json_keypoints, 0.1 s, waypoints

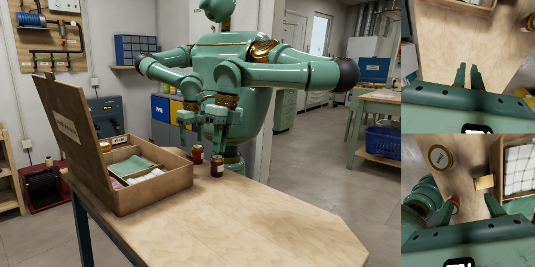R 309 120 123, 0 0 -100, 99 10 0, 72. L 385 360 182, 17 2 -98, -98 -10 -17, 13. Base. Camera 844 872 438, -58 -76 -30, -80 61 1
{"right": {"points": [309.3, 120.0, 243.3, 263.1, 115.1, 123.4, 354.6, 124.8, 123.1]}, "left": {"points": [364.8, 357.6, 300.0, 369.1, 358.1, 178.9, 401.7, 361.3, 184.7]}, "base": [0.0, 0.0, 0.000]}

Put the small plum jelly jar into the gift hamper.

{"right": {"points": [310.0, 119.1, 244.0, 263.8, 114.5, 124.2, 355.3, 123.9, 123.9]}, "left": {"points": [365.2, 357.8, 299.6, 369.5, 357.0, 178.5, 402.1, 360.3, 184.2]}, "base": [0.0, 0.0, 0.064]}
